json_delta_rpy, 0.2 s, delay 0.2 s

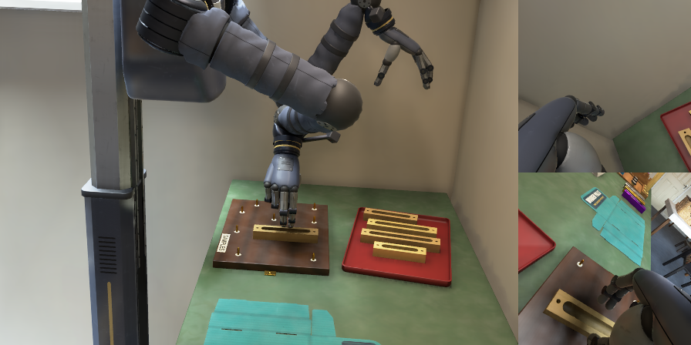R 288 -37 71, 0 0 -100, -3 -100 0, 39, tips 15 19 124, 23 74 125, 7 74 125, -10 40 62, -21 40 56. L 542 222 331, 0 0 -100, -100 0 0, 96, tips 15 12 123, 21 -106 124, 4 -106 125, -13 -107 122, -28 -104 102. Camera 317 -1409 683, -7 93 -35, 100 8 4

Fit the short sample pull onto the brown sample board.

{"right": {"position": {"x": 15.1, "y": 9.7, "z": 3.9}, "rotation": {"roll": 0.0, "pitch": -0.1, "yaw": -12.2}, "ring": {"ring_x": 0.0, "ring_y": -0.8, "ring_z": 1.1}}}
